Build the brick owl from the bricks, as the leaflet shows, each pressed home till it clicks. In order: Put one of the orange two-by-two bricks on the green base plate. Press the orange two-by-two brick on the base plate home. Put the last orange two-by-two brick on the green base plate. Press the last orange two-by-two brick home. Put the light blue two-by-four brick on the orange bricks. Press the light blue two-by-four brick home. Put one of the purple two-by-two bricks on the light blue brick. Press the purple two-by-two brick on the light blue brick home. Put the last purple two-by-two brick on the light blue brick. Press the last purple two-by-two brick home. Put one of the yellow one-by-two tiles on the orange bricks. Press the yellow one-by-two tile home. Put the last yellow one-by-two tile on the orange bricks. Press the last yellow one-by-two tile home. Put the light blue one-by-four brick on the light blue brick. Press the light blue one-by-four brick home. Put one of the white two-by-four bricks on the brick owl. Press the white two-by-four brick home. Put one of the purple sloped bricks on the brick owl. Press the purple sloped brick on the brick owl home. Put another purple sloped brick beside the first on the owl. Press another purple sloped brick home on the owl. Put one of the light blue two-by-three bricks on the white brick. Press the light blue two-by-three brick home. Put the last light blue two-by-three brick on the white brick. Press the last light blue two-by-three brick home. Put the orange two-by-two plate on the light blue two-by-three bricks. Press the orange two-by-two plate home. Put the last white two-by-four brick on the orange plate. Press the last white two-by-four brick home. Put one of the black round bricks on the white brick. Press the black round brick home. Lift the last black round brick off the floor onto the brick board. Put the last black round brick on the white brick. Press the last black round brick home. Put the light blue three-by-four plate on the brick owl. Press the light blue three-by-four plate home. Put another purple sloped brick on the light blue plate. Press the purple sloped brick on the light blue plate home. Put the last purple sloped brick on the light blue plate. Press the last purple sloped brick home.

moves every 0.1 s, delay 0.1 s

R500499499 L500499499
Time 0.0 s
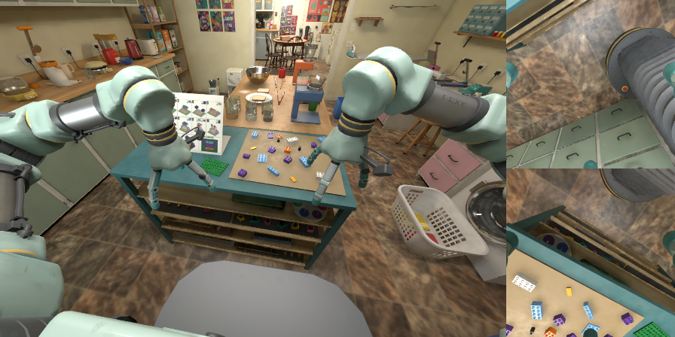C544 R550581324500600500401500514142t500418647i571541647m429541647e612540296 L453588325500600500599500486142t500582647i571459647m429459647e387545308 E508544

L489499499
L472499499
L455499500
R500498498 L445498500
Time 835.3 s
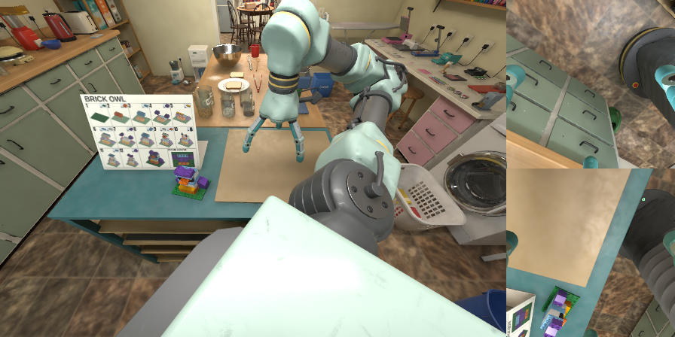C551 R517576334500600500476500403142t500418647i571541647m429541646e579546349 L369584192501600500542500591142t500580647i569460647m431460647e395539128 E446550

Lt500502499
Lt500500499
hold
hold
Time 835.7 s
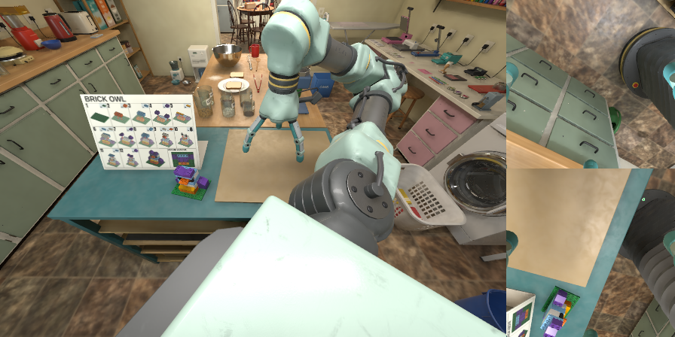C551 R517576334500600500476500403142t500418647i571541647m429541646e579546349 L369584192501600500542500591142t500582646i571459647m430459647e395539128 E446550

hold
Lt500500501
hold
hold
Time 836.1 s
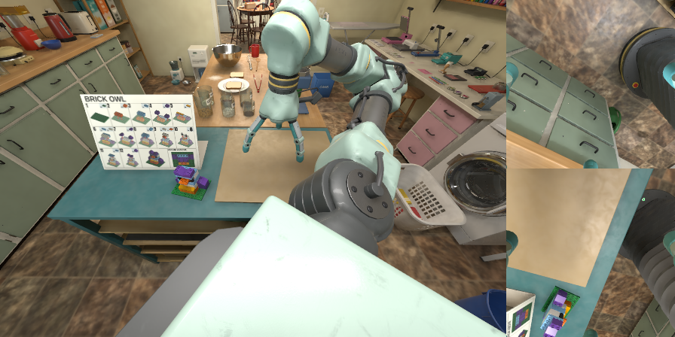C551 R517576334500600500476500403142t500418647i571541647m429541646e579546349 L369584192501600500542500591142t500582647i571459647m430459647e395539128 E446550

hold
hold
hold
hold
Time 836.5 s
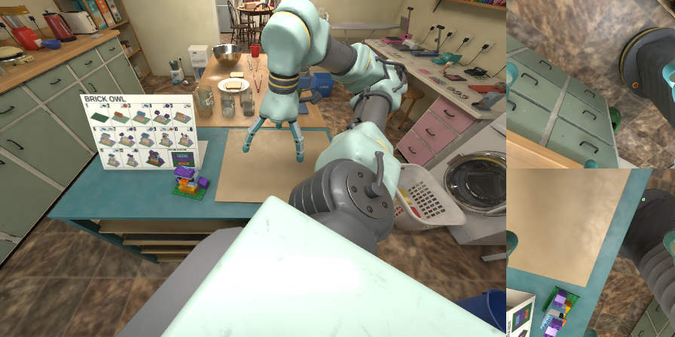C551 R517576334500600500476500403142t500418647i571541647m429541646e579546349 L369584192501600500542500591142t500582647i571459647m430459647e395539128 E446550

done
